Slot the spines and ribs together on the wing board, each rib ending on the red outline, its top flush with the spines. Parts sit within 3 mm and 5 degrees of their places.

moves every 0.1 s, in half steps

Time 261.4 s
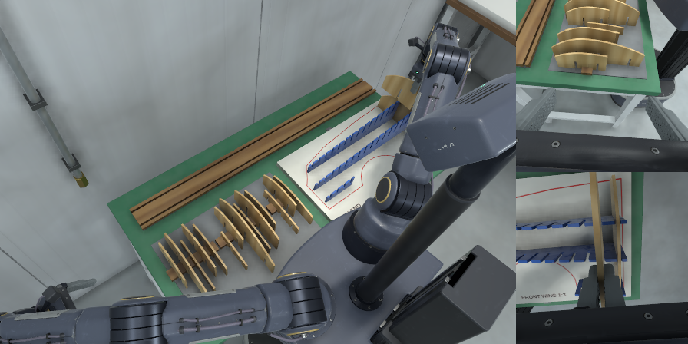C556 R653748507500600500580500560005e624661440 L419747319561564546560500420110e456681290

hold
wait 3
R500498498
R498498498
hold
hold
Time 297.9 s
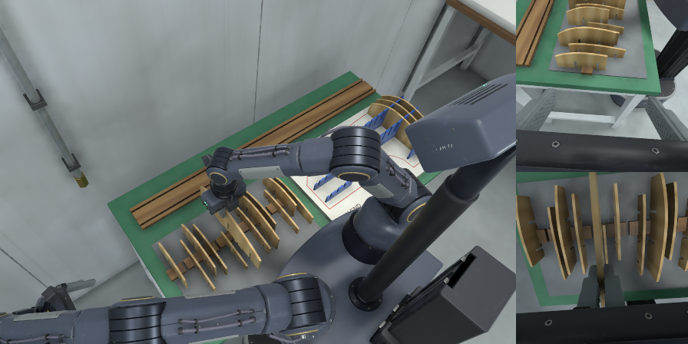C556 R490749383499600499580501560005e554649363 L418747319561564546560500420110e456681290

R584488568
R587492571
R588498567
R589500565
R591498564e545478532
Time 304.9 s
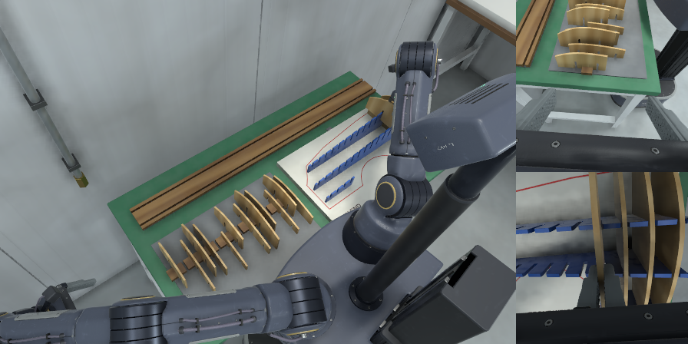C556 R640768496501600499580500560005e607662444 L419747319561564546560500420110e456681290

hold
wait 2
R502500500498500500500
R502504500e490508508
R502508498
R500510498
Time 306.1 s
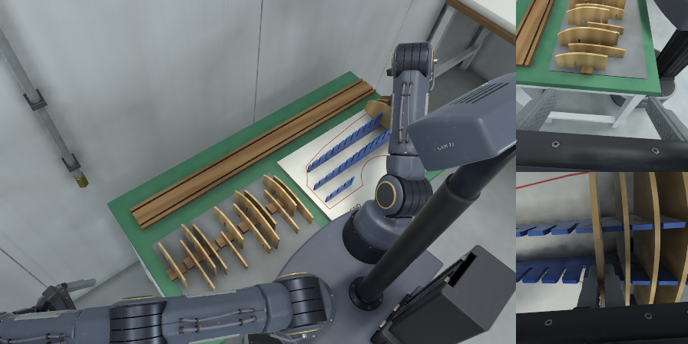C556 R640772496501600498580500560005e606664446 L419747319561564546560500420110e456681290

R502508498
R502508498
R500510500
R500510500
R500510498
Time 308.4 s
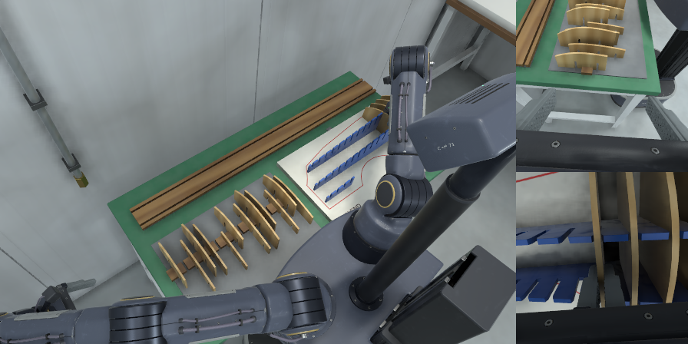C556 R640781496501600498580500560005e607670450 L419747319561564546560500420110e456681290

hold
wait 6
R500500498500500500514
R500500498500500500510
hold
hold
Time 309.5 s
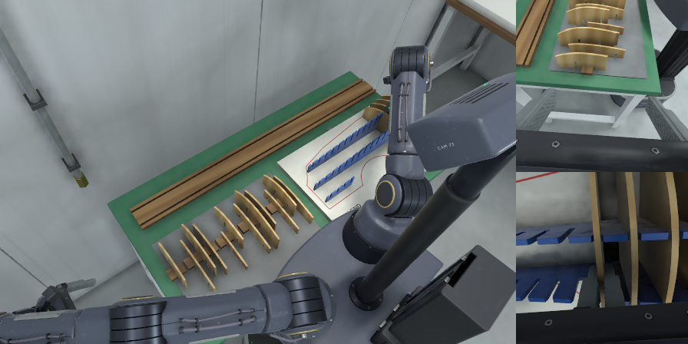C556 R640781496501600498580500560005e607670450 L419747319561564546560500420110e456681290

hold
hold
R502496500
R502486500
R502474498
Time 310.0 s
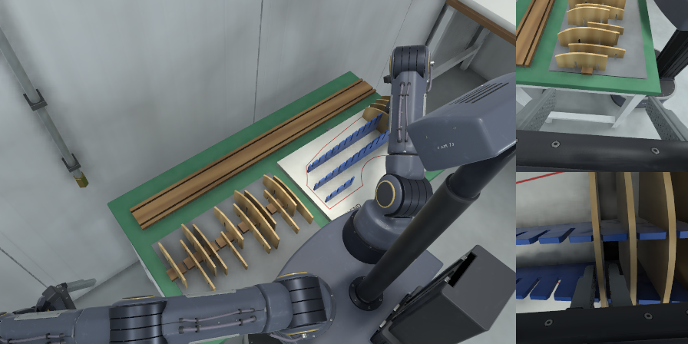C556 R640779497501600498580501560015e607669450 L419747319561564546560500420110e456681290

R500456498
R495446495
R478450479
R459466463500500500504
R439482451
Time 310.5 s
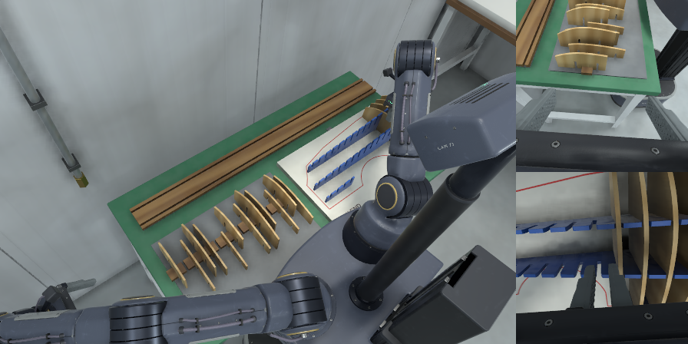C556 R634768491501600498580500560015e604659442 L419747319561564546560500420110e456681290

R424496441
R417502436e461462459
R414504433500500500504e460466457
R415506438e463472460
R414506439500500500497e465476462
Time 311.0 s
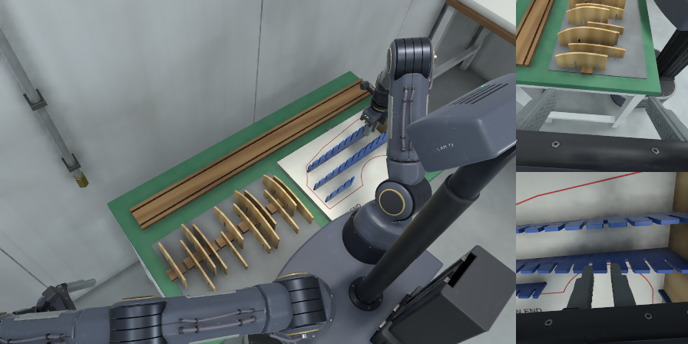C556 R610769474501600499580500560020e595649431 L419747319561564546560500420110e456681290

R415502438e463478462
R410502432500500502500e459478459
R414502433500500502503
R416506434
R422506435
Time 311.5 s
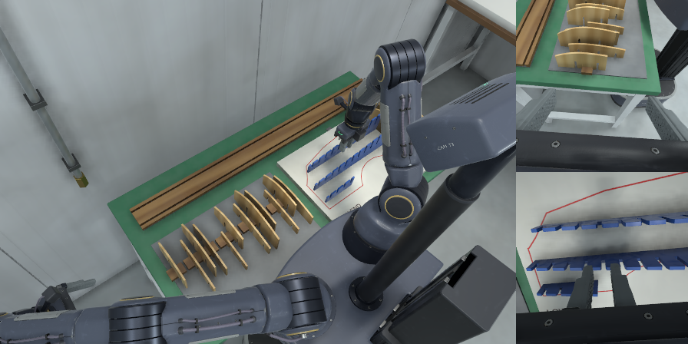C556 R586770457501600499580500560020e584644420 L418747319561564546560500420110e456681290

R421506437
R419504436500500502503
R421502437500500502496
R420500434e448498444
R416500432500498500497e445502438
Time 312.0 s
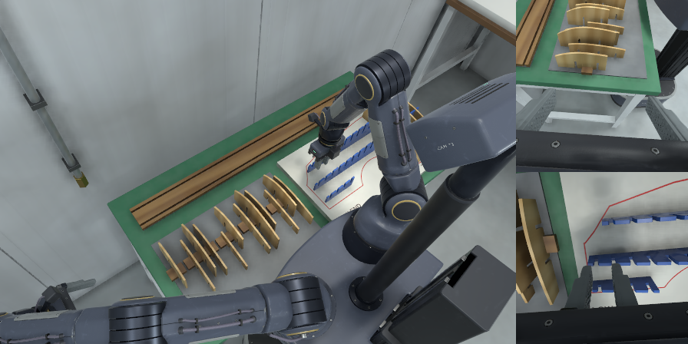C556 R564771439501600499580500560023e572642407 L418747319561564546560500420110e456681290

R416500432e451504439
R415502429500500502500e454506437
R414502431e454510435
R416502434e458514434
R413502435
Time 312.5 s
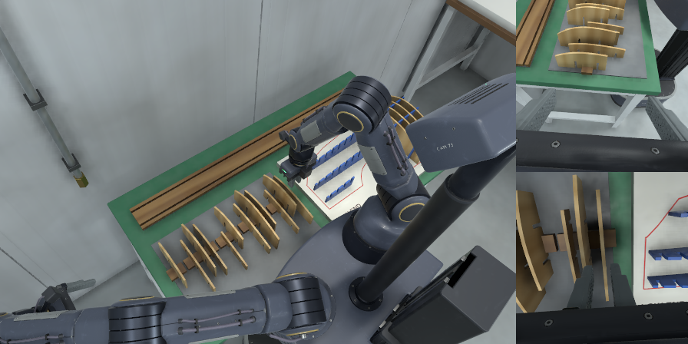C556 R540772421501600500580500560020e559644389 L418747319561564546560500420110e456681290

R413502437500500502504
R417500436
R422500435
R427506438
R436516446
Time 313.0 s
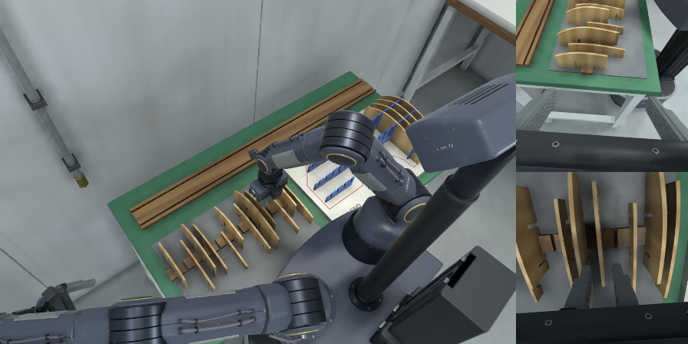C556 R518773404500600500580500560024e550650372 L418747319561564546560500420110e456681290

R456530464e467534473
R475544481500500502503
R493548493
R502546498
R504536501500500500495
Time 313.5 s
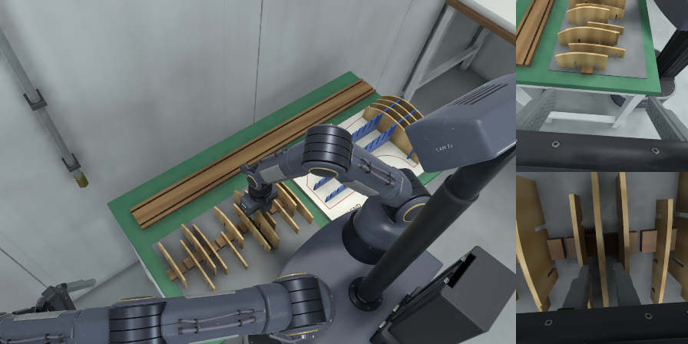C556 R513785400500600500580500560027e542659370 L418747319561564546560500420110e456681290

R504524501
R502512498
hold
R502498500
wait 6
R504498501
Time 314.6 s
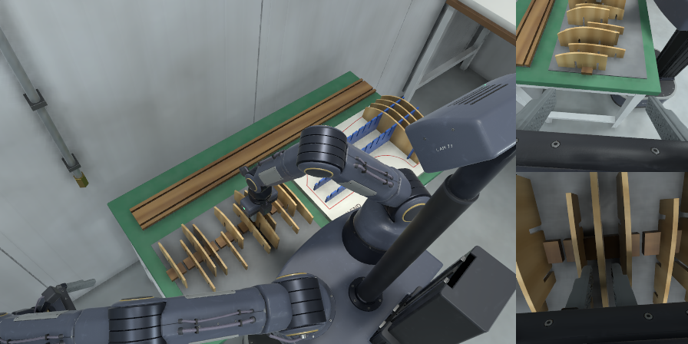C556 R513787400500600500580500560022e540661371 L418747319561564546560500420110e456681290

R504498503
hold
R502500500
hold
R502500500500500500495
R500498502500500502500
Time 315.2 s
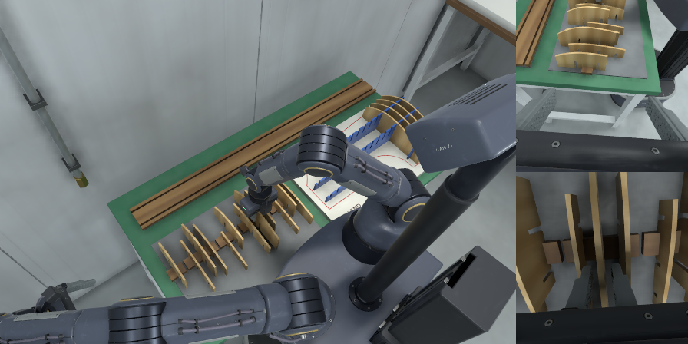C556 R513787400500600500580500560022e540661372 L418747319561564546560500420110e456681290

R498494508
R498494508500500502506
hold
hold
R502500500500498500496
hold
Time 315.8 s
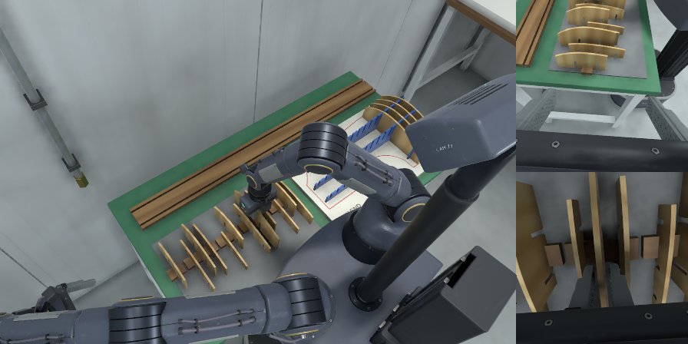C556 R512787401499600500580501560017e540660373 L418747319561564546560500420110e456681290

R502498500500500500500
R502498498500500500505
R502498498500500500514
R502500500500500500488
hold
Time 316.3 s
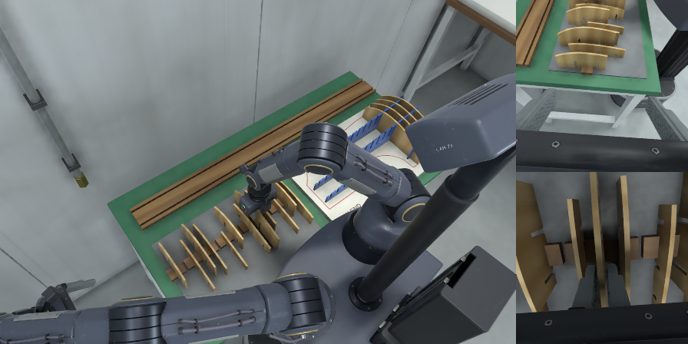C556 R512787401500600500580501560012e540660373 L418747319561564546560500420110e456681290

hold
hold
hold
hold
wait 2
R502488500
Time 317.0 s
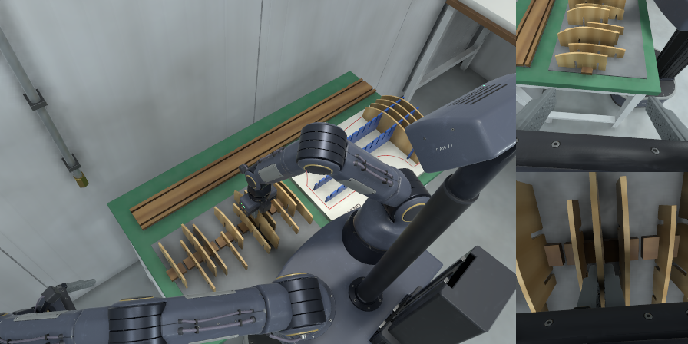C556 R512787401500600500580501560005e540660373 L418747319561564546560500420110e456681290

R502474500
R504458501
R504448503
R502436502
R502426502e540466474
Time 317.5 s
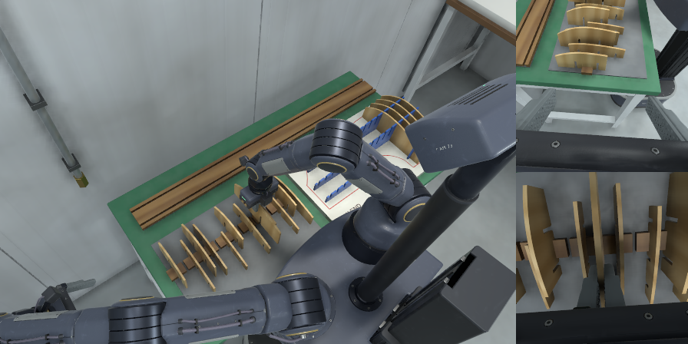C556 R512775402499600500580501561005e547653370 L418747319561564546560500420110e456681290

R513424507e545466479
R528428514e551462490
R547440530
R564456544
R577468553
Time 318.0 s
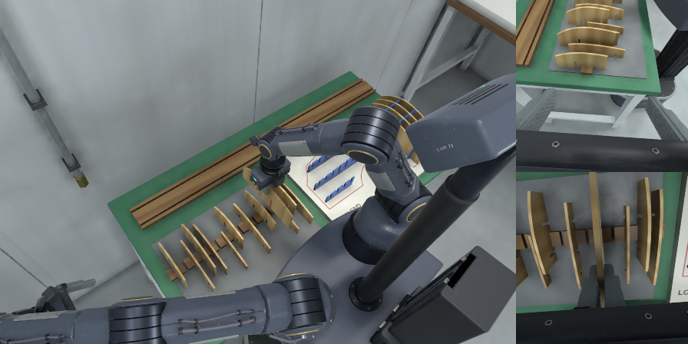C556 R521758408499600499580501560005e561643370 L418747319561564546560500420110e456681290

R584472558
R583478562500502500500
R584482566e537482536
R581486564e534486534
R581486562
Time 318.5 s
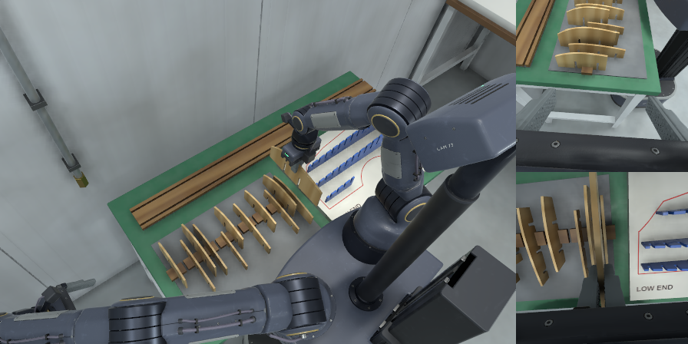C556 R543752425499600499580502560005e574636381 L418747319561564546560500420110e456681290

R582492560
R583496562
R583500562
R582498560
R582496560
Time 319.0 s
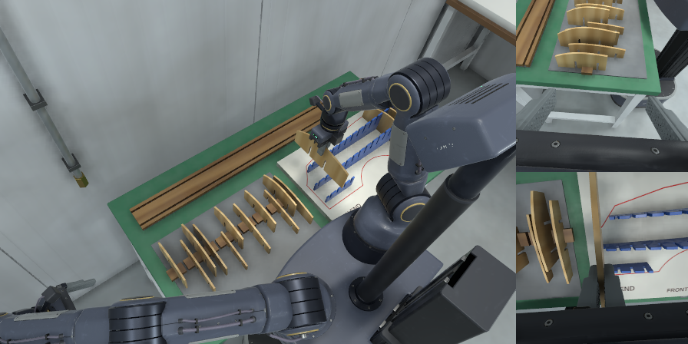C556 R565751441499600499580502560005e585634393 L418747319561564546560500420110e456681290

R583496562e525502538
R579498561
R577500561
R581502564
R583502564
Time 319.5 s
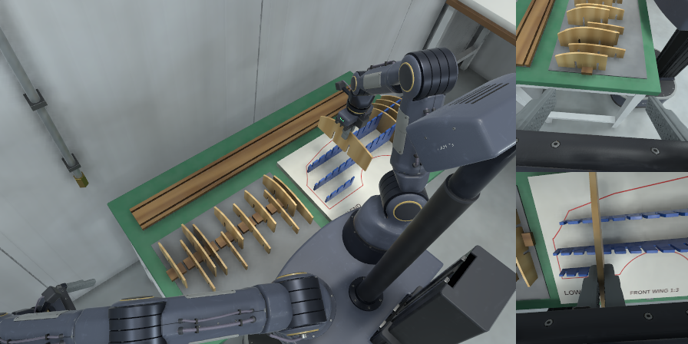C556 R587751457499600499580501560005e593636405 L418747319561564546560500420110e456681290

R584500566
R584496568
R585498564e504522550
R584502558
R586502559
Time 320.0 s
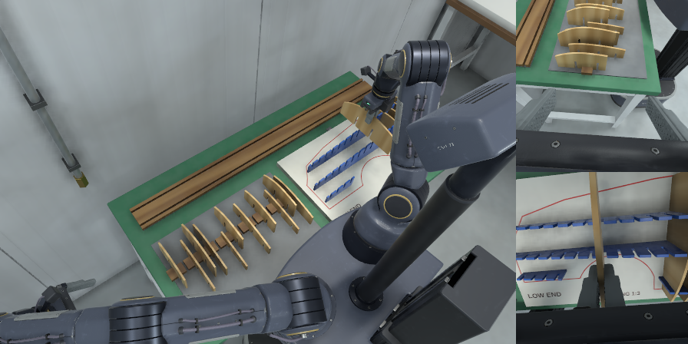C556 R609751475499600499580502560005e596641418 L418747319561564546560500420110e456681290

R587500561
R579498555
R571498551
R557502542
R546508532
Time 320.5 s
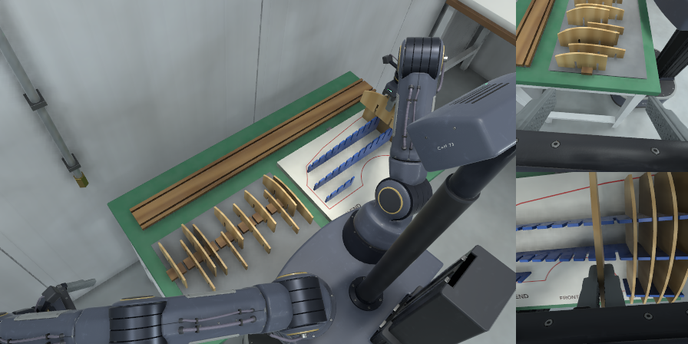C556 R629752489499600499580501560005e601649432 L419747319561564546560500420110e456681290

R529514520
R518520512
R509520506
R506518499
R502510498
